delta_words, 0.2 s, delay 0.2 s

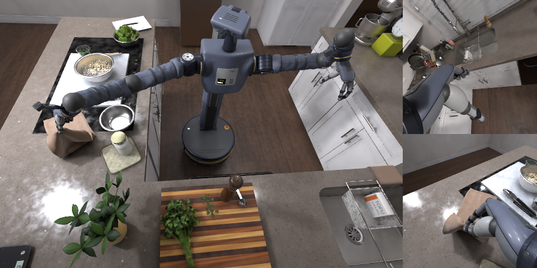R -570 758 468, -30 85 -44, -64 16 75, 0, tips 15 40 126, 16 54 126, 7 45 63, -10 43 56, -22 42 51. L 665 621 666, 0 100 0, -50 0 87, 96, tips 15 12 123, 21 -106 124, 4 -106 125, -13 -107 122, -28 -104 102. Camera 965, 6 85 53, 100 -7 0

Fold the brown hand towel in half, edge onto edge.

R right 53 down 54 near 65 tipnear 3t504539479i508463478m500499500r500500500l501500501 L left 1 up 1
